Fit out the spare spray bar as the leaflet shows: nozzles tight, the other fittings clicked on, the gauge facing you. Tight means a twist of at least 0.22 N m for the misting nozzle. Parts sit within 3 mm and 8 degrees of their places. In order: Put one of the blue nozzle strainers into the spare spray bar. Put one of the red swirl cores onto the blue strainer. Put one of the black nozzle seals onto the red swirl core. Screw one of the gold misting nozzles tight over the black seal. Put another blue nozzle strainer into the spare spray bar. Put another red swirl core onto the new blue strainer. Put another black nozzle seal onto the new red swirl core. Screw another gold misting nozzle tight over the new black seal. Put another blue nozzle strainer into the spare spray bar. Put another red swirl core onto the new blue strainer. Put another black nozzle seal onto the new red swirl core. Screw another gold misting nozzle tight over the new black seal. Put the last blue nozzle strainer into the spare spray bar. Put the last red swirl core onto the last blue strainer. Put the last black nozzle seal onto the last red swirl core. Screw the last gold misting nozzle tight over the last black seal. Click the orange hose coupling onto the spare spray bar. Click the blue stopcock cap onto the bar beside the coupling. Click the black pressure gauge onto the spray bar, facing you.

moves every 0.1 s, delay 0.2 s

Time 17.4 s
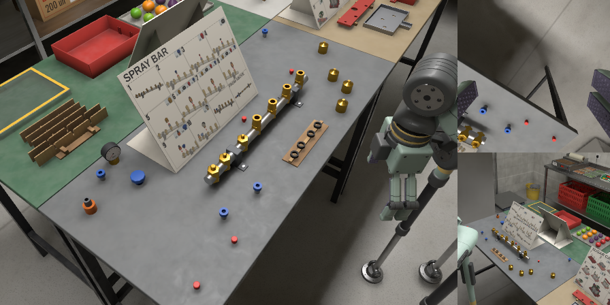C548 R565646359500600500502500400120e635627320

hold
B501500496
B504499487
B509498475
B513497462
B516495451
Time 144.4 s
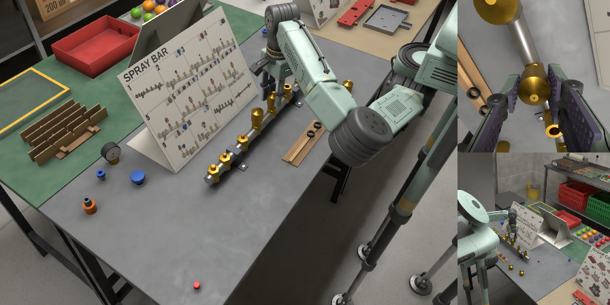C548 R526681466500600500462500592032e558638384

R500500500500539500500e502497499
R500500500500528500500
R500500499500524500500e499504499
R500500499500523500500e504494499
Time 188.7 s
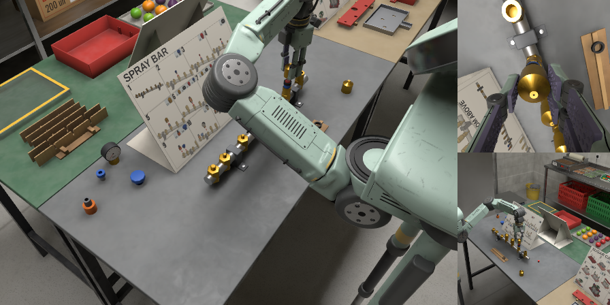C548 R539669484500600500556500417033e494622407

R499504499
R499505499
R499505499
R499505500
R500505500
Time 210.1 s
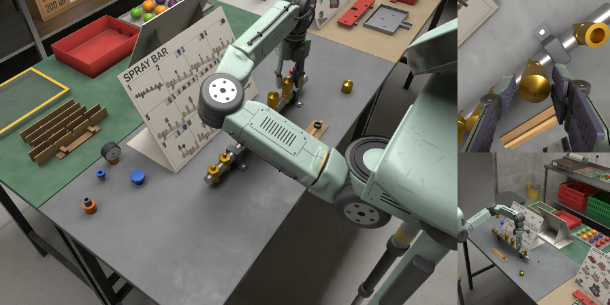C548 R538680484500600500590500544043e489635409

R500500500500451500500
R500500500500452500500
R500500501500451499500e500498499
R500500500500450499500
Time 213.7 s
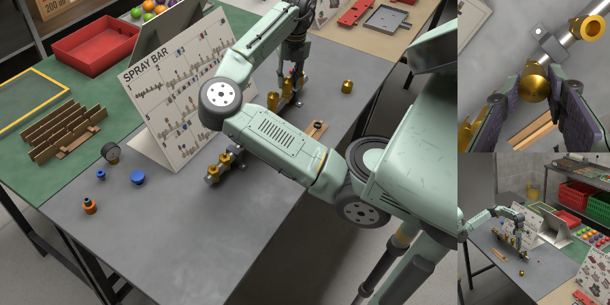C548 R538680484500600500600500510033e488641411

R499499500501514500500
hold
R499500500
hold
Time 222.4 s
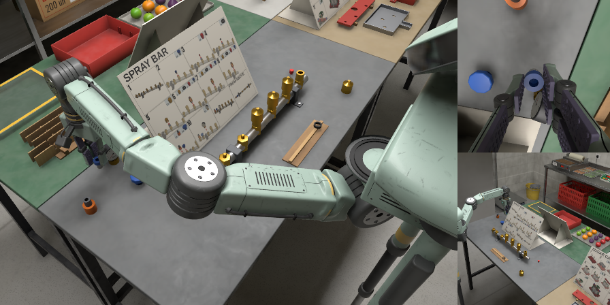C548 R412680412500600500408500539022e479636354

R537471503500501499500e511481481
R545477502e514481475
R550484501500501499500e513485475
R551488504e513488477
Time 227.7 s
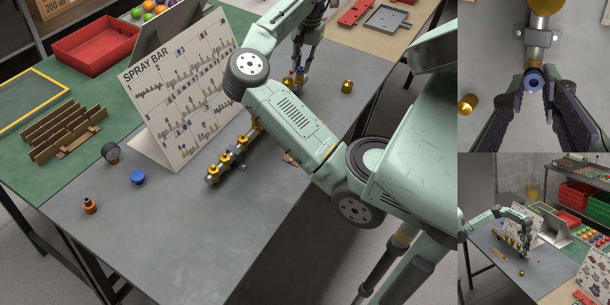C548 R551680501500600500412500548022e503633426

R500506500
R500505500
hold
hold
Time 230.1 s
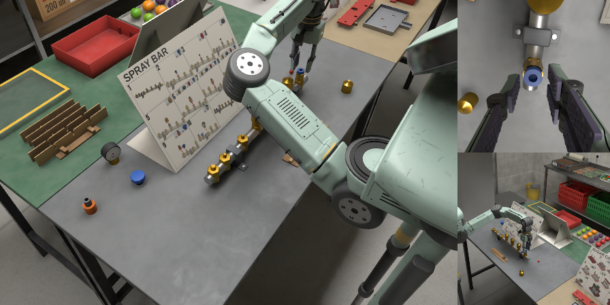C548 R551677503500600500412500548033e504632427

R497511533500501500500
R498521538e522512524
R499525540500501500500e525514525
R499530536501502500500e522517522
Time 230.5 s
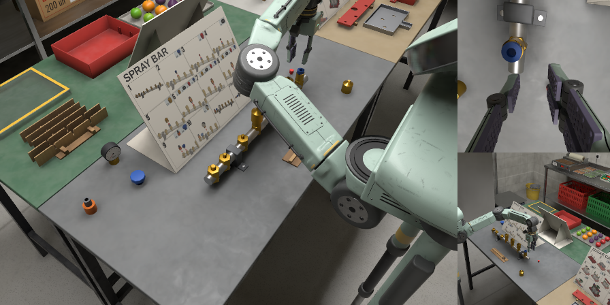C548 R549680516500600499413501549033e511635435

R499535529
R499534518501501501500
R500527509
R501517503
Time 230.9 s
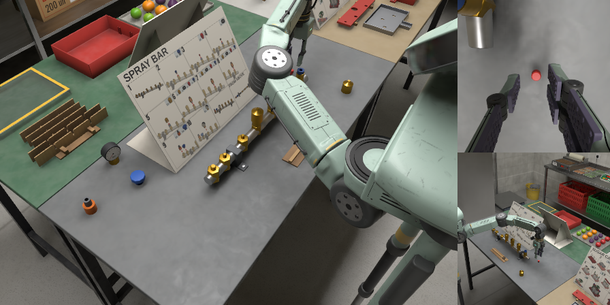C548 R549693528500600499414501551033e519643443

R500507501
hold
hold
R501506500500500500493
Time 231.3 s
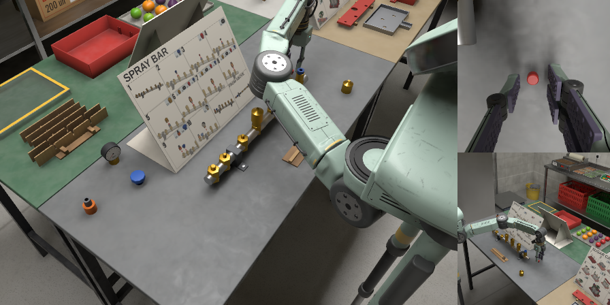C548 R549698529500600500414500551033e519646444

R502511500500500500477
R502509500
R501503500
hold
hold
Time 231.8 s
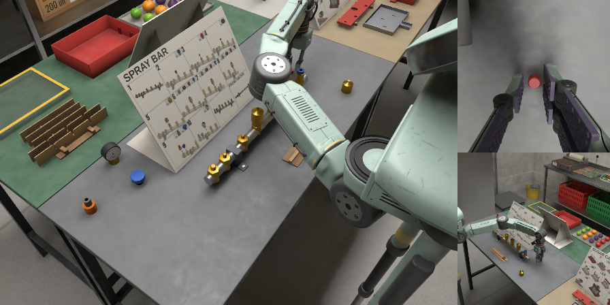C548 R550701529500600500414500551015e519647444

hold
R500500500500500500496
hold
hold
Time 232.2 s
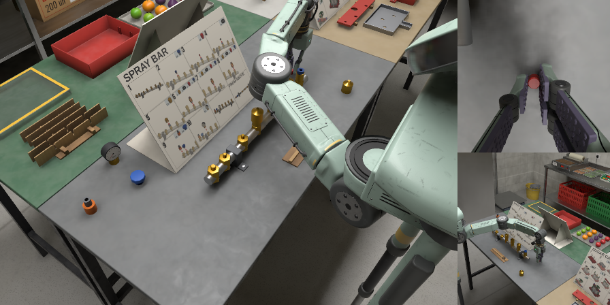C548 R550701529500600500414500551013e519647444

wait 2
R500489500
R500477499e501486498
R501465492501501500500e498478494
R502460484500501500500
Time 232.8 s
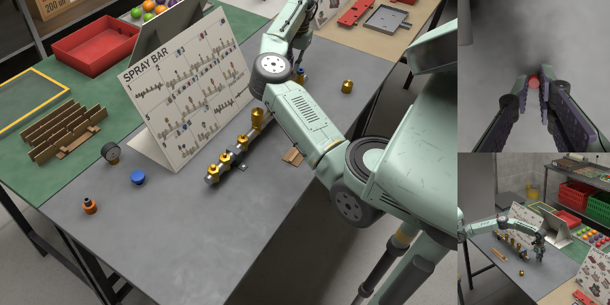C548 R550698529500600500414500551013e519645444

R502460475500501500500
R502465467499502500500
R501468461499502499500e478480475
R501470459
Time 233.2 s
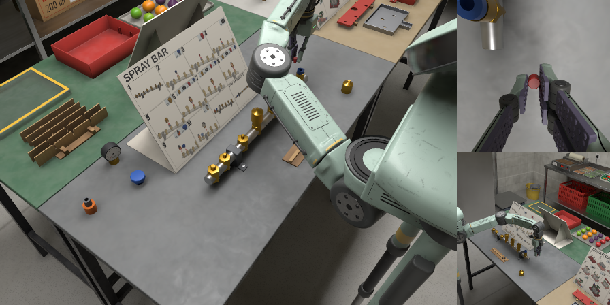C548 R550682521499600501415499553013e514636437

R501477464499501500500
R500486471
R499499483
R499509493
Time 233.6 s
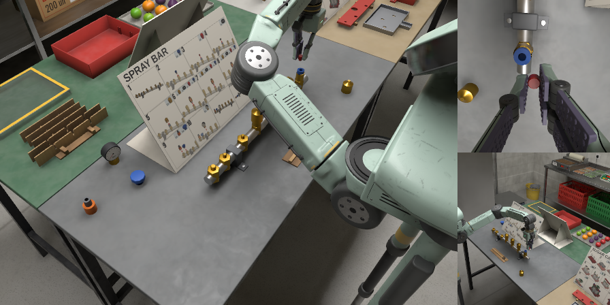C548 R551670505499600501416499554013e506629427

R500510499
hold
R500500500
hold
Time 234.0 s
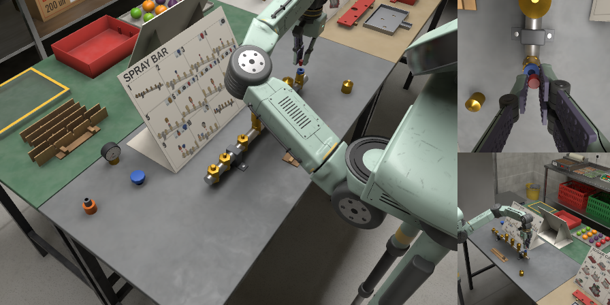C548 R550673502500600500416500554013e504631427

R500501500
R501503500
R501504499
R501505499
R501505499
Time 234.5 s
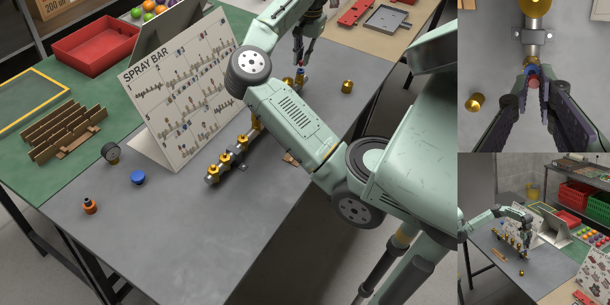C548 R551673501500600500416499554013e504631426

R501505499
R501505500
R500505500
R500505500
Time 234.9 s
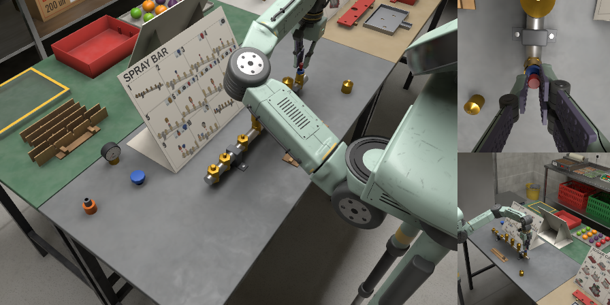C548 R551675501500600500416500554013e503632427

R500505500
R500505500
R500505500
R500505500
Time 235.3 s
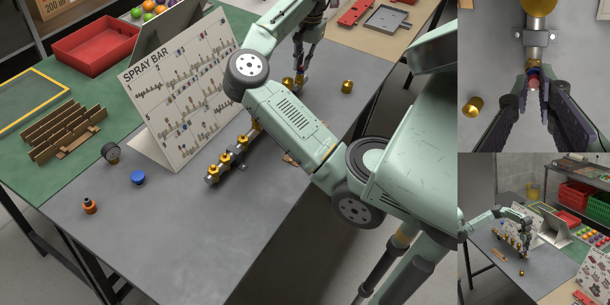C548 R551678501500600500416500554013e503634427

R500505500
hold
hold
R500501501
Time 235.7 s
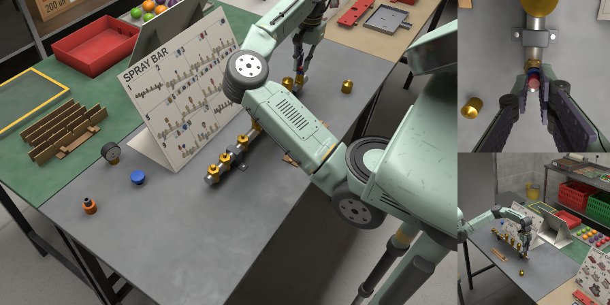C548 R551678501500600501416499554013e503634427

hold
hold
hold
R500500500
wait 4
R500500500500500500515
hold
hold
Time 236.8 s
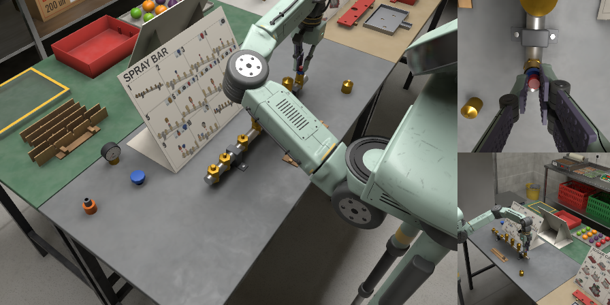C548 R551678501500600500416500554013e503634427

hold
hold
hold
R500495500500500500514
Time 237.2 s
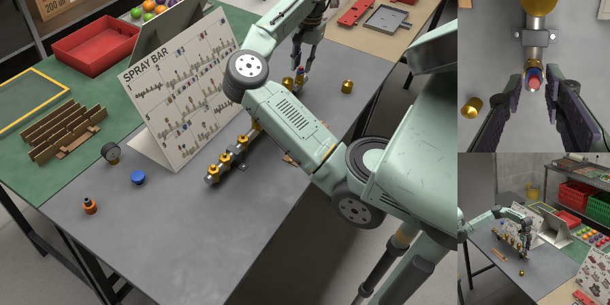C548 R551678501500600500416500554028e503634427

R500487499
R503480494
R506474486500501500500
R509481474e494488487
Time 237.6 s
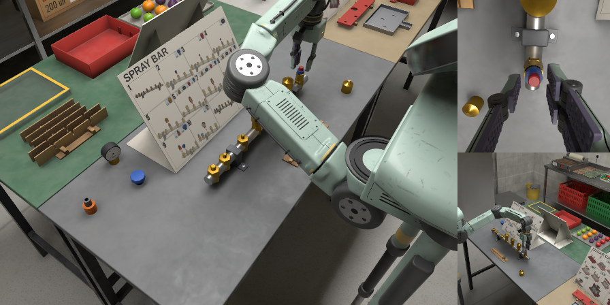C548 R551674501500600500416500554038e503632426

R511498461499501500500e486494480
R512514454499501499500e481501477
R510522455499502499500
R509526454
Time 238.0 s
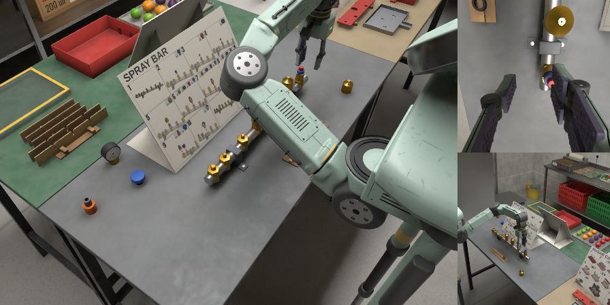C548 R555670488500600500417499556042e498629419

R509529454499501500500
R508534457499501500500e484511481
R508538463e486513485
R506537475499501499500e490515492
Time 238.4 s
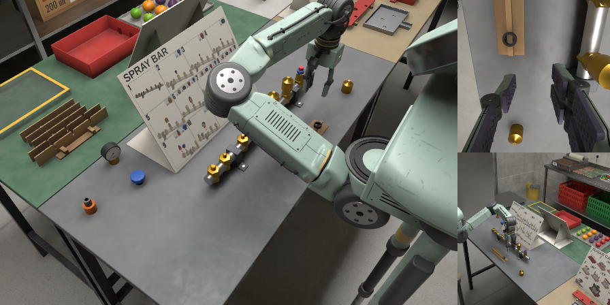C548 R559681469500600501418499557042e490634410

R504534487e493515497
R502523495
hold
R500502500
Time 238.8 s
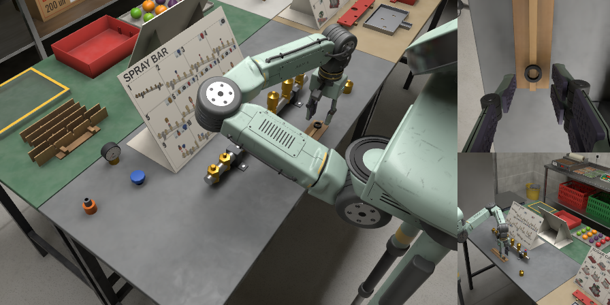C548 R561696460500600500419500558042e487639408

hold
hold
R500504501500500500493
R499508502500500500476
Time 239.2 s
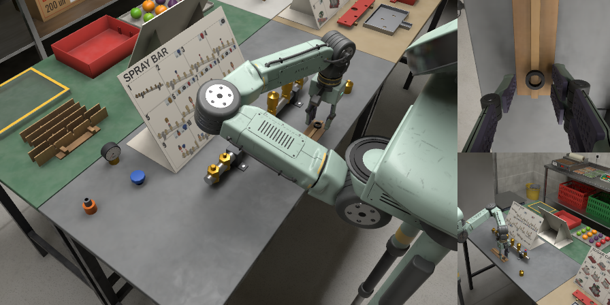C548 R561698459500600500419500558042e487639408

R499507502
hold
hold
hold
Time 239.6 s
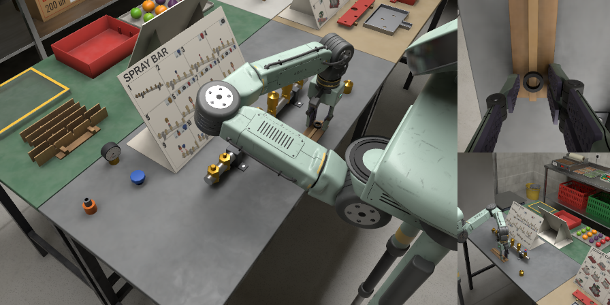C548 R561700460500600500419501558025e487641408

hold
R500500500500500500495
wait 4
R500490502
R500479505501498500500
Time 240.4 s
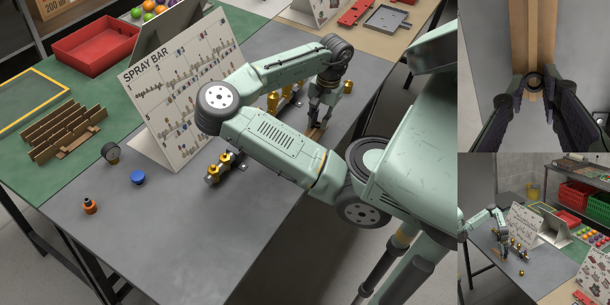C548 R561700460500600500419500558022e487641408

R497474514500492500500
R494476522500486500500
R493477526500483500500e510483507
R494478526500482500500e511482507
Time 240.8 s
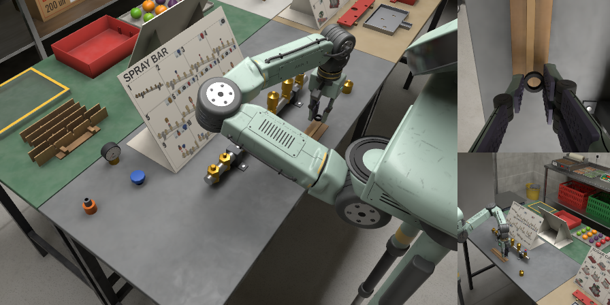C548 R560691464500600500414500552022e489637410

R494480525500482500500
R493483525500482500500
R493484525501482501500
R494485525501482501500
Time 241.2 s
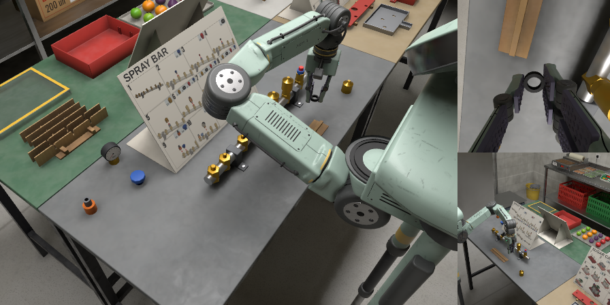C548 R557682475501600499404501527022e493630413

R493484525501482500500
R492483527500482500500e510502515
R492483528500481500500e512503518
R493485528500482501500
